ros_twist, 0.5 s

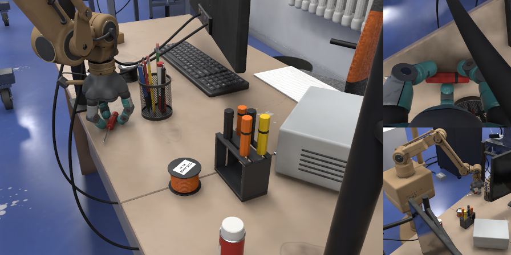R 491 400 21, 0 0 -100, 78 62 0, 36, tips 0 -28 120, 24 14 120, -25 15 120. Camera 415 -420 468, 29 81 -52, 94 -34 -1

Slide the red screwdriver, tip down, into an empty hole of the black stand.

twist: {linear: {x: 0.000, y: 0.000, z: 0.000}, angular: {x: 0.00, y: 0.00, z: 0.00}}
gripper: {position: 0.005}
thumb: {thumb_x: 0.000, thumb_y: 0.014, thumb_z: -0.004}
index: {index_x: -0.018, index_y: -0.011, index_z: -0.004}
middle: {middle_x: 0.017, middle_y: -0.010, middle_z: -0.006}
